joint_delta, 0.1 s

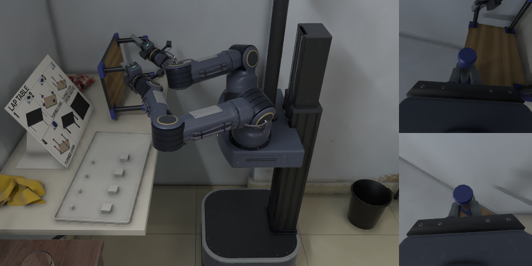R joints -38 98 -88 117 46 -55 109, 552 -408 238, 74 -57 34, -7 -58 -81, 21. L joints 29 75 67 108 -21 -22 -148, 552 -102 239, 57 -82 5, -8 -11 -99, 21. Torso joints 504. Base. Camera 265 1280 918, -1 -81 -59, -100 1 0

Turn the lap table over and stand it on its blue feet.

R527537548476638437489479 L525561488513335476520479 T503
